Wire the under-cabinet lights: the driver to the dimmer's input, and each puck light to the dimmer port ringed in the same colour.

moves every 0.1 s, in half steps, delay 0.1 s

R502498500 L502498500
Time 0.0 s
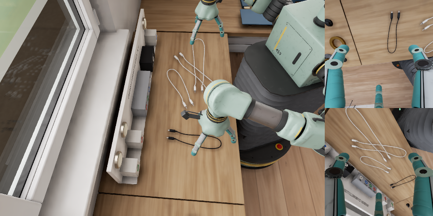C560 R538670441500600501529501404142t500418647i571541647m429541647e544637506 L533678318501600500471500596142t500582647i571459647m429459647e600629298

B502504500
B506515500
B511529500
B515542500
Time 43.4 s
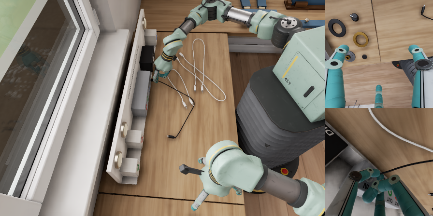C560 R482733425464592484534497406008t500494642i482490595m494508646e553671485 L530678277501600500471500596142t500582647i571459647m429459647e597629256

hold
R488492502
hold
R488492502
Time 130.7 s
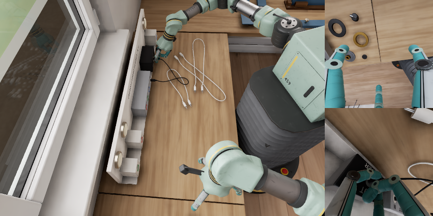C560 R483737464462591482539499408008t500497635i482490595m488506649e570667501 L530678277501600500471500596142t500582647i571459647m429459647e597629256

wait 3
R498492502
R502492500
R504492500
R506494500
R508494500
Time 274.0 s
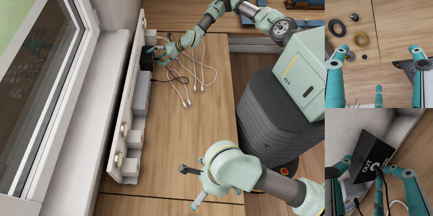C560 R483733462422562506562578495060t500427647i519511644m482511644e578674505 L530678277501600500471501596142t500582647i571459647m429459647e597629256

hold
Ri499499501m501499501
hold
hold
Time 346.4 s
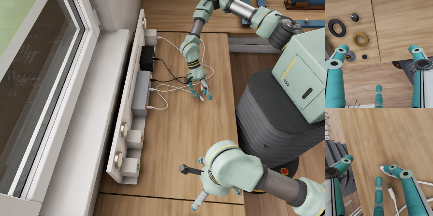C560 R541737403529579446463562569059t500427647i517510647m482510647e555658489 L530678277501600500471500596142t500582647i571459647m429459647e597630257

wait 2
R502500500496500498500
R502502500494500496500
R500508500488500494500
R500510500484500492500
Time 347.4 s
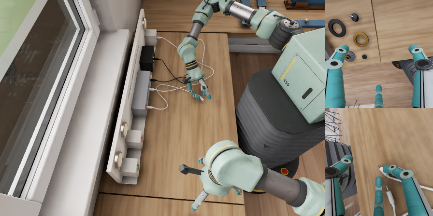C560 R541740403535568436468573560058t500427647i517510647m483510647e556664490 L530678277501600500471500596142t500582647i571459647m429459647e597630257

R500504500492500496500
hold
hold
hold
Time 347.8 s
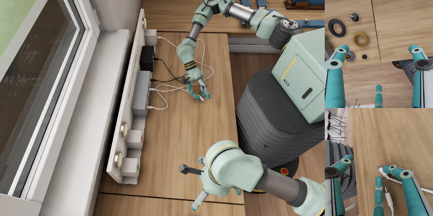C560 R541740403536565433469576558058t500427647i517510647m483510647e557666490 L530678277501600500471500596142t500582647i571459647m429459647e597630257

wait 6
R504504500
R504512500500502500500
R504516500
R502514498
R502512498
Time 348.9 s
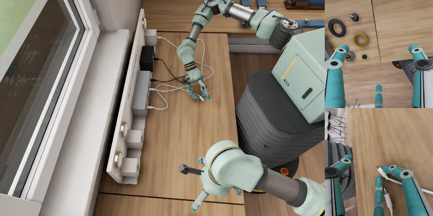C560 R541742403536565433470576558058t500427647i517510647m483510647e556667490 L530678277501600500471500596142t500582647i571459647m429459647e597630257

R502510498
R504508500
Ri501502500m501502501
Ri501505501m501504501
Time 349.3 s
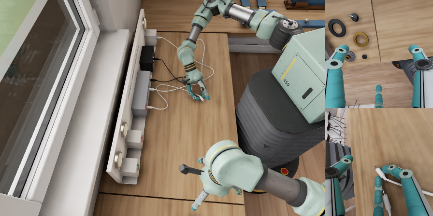C560 R541744403535565433470576558056t500427647i516507646m483507646e556668490 L530678277501600500471500596142t500582647i571459647m429459647e597630257

Ri501507501m501506502
Ri501510502m500509502
Ri501512502m499511502
Ri501513503m498513503
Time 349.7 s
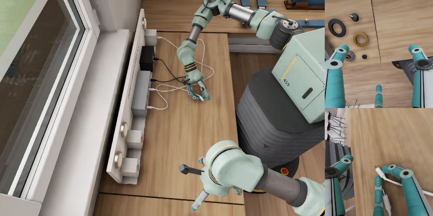C560 R541743403535565433470576558056t500427647i517508646m484508646e556668490 L530678277501600500471500596142t500582647i571459647m429459647e597630257

hold
hold
Ri494496500m506496500
Ri494495500m507495500
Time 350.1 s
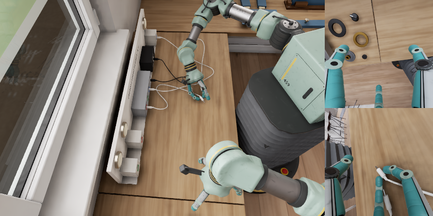C560 R541743403535565433470576558058t500427647i516510647m484510647e556668490 L530678277501600500471500596142t500582647i571459647m429459647e597630257

Ri494496500
Ri498500501m501500501
Ri500502502m500502502
Ri500502502
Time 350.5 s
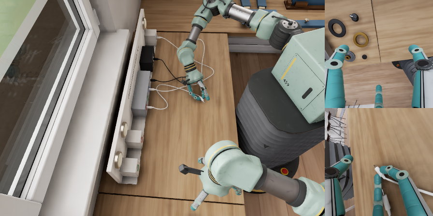C560 R541744403535565433470576558049t500427647i512504647m488504648e556668490 L530678277501600500471501596142t500582647i571459647m429459647e597630257

Rm500502502
Ri501501502m499502502
Ri501502502m499502502
Ri502502503m498502503
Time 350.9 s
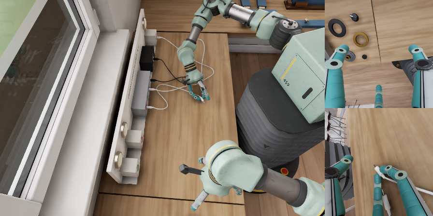C560 R541744403535565433470576558049t500427647i512503649m488503649e556668490 L530678277501600500471500596142t500582647i571459647m429459647e597630257

Ri503502503m497502503
Ri504502503m496502503
Ri505502503m495502503
hold
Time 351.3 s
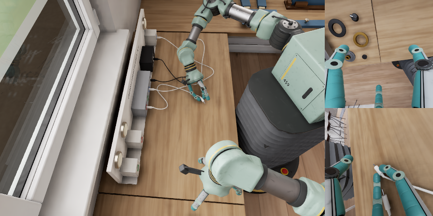C560 R541744403535565433470576558050t500427647i514501651m487501651e556668490 L530678277501600500471500596142t500582647i571459647m429459647e597630257

hold
R504498498
R504494500
R504488500
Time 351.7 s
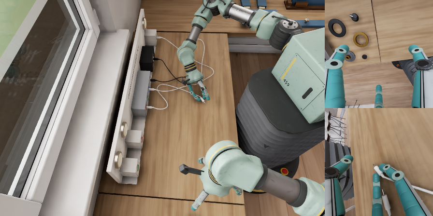C560 R541744403535565433470576558052t500427647i515501652m486500652e556668490 L530678277501600500471500596142t500582647i571459647m429459647e597630257

R502480500i502502501m499502501
R502468500i499499500m501499500
R500460498
R502466498
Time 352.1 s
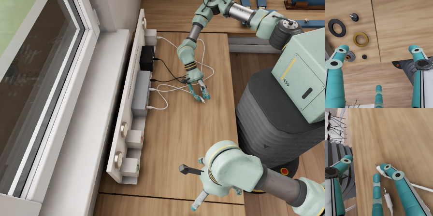C560 R541741403535565433470576558054t500427647i516502653m484502653e557667490 L530678277501600500471501596142t500582647i571459647m429459647e597630257

hold
R502490500
hold
hold
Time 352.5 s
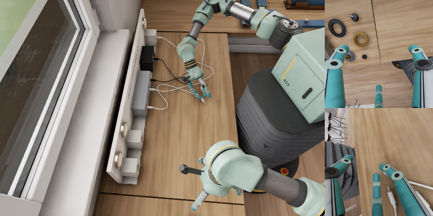C560 R541738403535565433470576558052t500427647i515501652m485501653e558665491 L530678277501600500471500596142t500582647i571459647m429459647e597630257

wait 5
Ri504510500m496510500
hold
Ri505509500m495508500
Ri505505499m494505499
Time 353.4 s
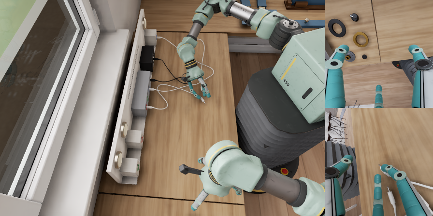C560 R541738403535565433470576558058t500427647i518509652m483509652e558665491 L530678277501600500471500596142t500582647i571459647m429459647e597630257

Ri502502498m497503498
Ri499500498m500501498
Ri497498497m503498497
Ri496497497m505497497
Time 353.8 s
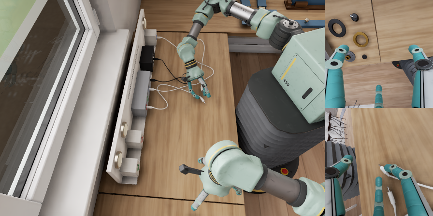C560 R541738403535565433470576558059t500427647i517510648m482510649e558665491 L530678277501600500471500596142t500582647i571459647m429459647e597630257

Ri496498497m504497497
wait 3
R502504496
R502510494
R504516492500498500500
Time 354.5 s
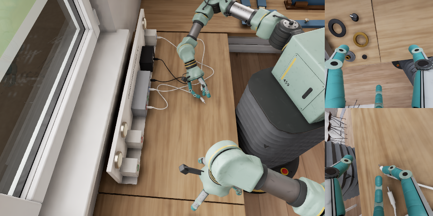C560 R541739403535565433470576558055t500427647i515509647m485508647e557666491 L530678277501600500471500596142t500582647i571459647m429459647e597630257

R504518492
R504514494
hold
R502500498
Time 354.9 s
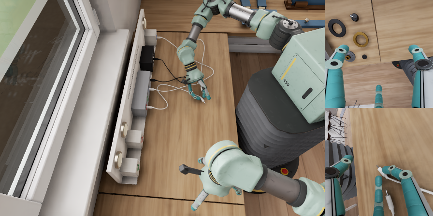C560 R541741402536565433470576558055t500427647i515509647m485508647e556667490 L530678277501600500471500596142t500582647i571459647m429459647e597630257

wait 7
R502502498
R502506498
R502510500
R502510500
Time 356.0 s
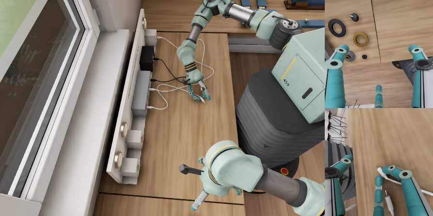C560 R541742401536565433470576558055t500427647i515509647m485508647e556667489 L530678277501600500471500596142t500582647i571459647m429459647e597630257

hold
hold
hold
Ri496498500m508497500
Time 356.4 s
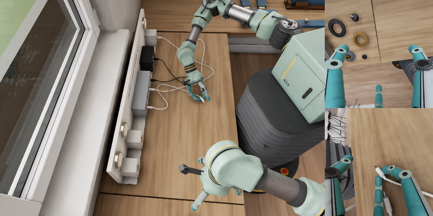C560 R541743402536565433470576558055t500427647i515508646m485508647e556668489 L530678277501600500471500596142t500582647i571459647m429459647e597630257

Ri493496500
Rm508497500
Rm508497500
Rm510497498
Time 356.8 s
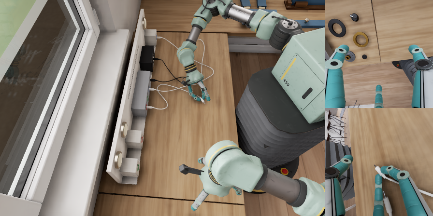C560 R541743402536565433470576558050t500427647i512506648m489506648e556668489 L530678277501600500471500596142t500582647i571459647m429459647e597630257

Rm513496495
Rm514497493
Rm511500494
Rm508503496
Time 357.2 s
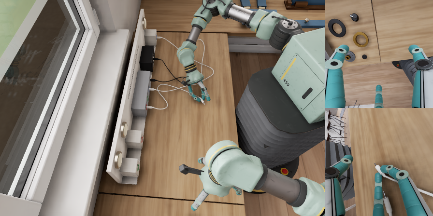C560 R541743402536565433470576558048t500427647i515505649m492503648e556668489 L530678277501600500471500596142t500582647i571459647m429459647e597630257

hold
hold
R502498500
hold
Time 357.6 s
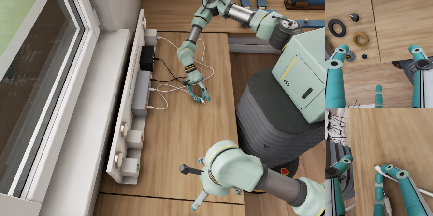C560 R541743401536565433470576558049t500427647i515505649m493505648e556668489 L530678277501600500471500596142t500582647i571459647m429459647e597630257

hold
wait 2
R502494500
R502490500
R502484500
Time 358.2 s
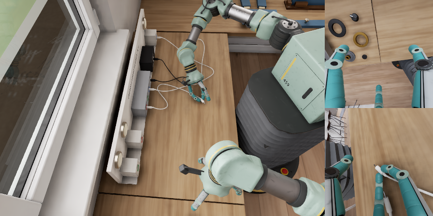C560 R541743402536565433470576558049t500427647i515505649m493505648e556668489 L530678277501600500471500596142t500582647i571459647m429459647e597630257

R502478500
R502472500
R502468500
R502474500
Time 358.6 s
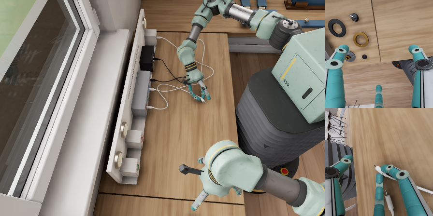C560 R541741402536565433470576558049t500427647i515505649m493506648e556667490 L530678277501600500471501596142t500582647i571459647m429459647e597630257

hold
hold
hold
hold
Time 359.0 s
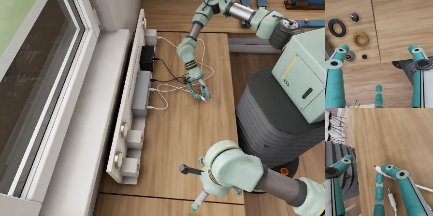C560 R541738402536565433470576558049t500427647i515505649m493506648e557666490 L530678277501600500471500596142t500582647i571459647m429459647e597630257

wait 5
R498494494498504500500
R492492488496508498500
R480486478492518496500
R468484468490526494500
R454482458488536494500
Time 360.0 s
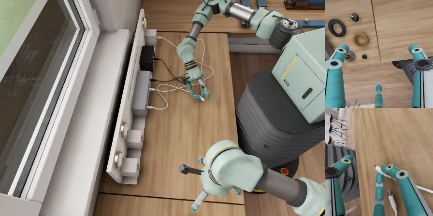C560 R539737400533563430474578557049t500427647i515505649m493506648e557667490 L530678277501600500471500596142t500582647i571459647m429459647e597630257

R444484450488540496500e488508488
R438488448488544498500
R434492448490546500500
R434496450492546500500
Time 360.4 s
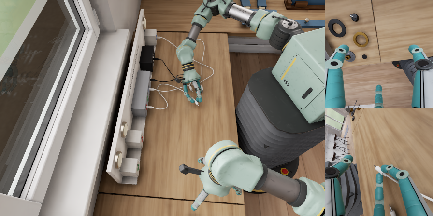C560 R531735393521558421486581556049t500427647i515505649m493506648e556668489 L530678277501600500471501596142t500582647i571459647m429459647e597630257

R436498450494546502500
R440498450496548502500
R442498450498548502500
R442498448498550502500
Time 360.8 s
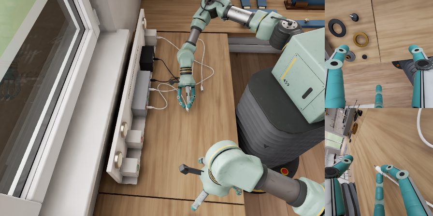C560 R520735384500555417500583555049t500427647i515505649m493506648e553669486 L530678277501600500471501596142t500582647i571459647m429459647e597630257

R444498444498550502500
R446498446498550500500
R452498448498550500500
R456500452498550500500e447458406
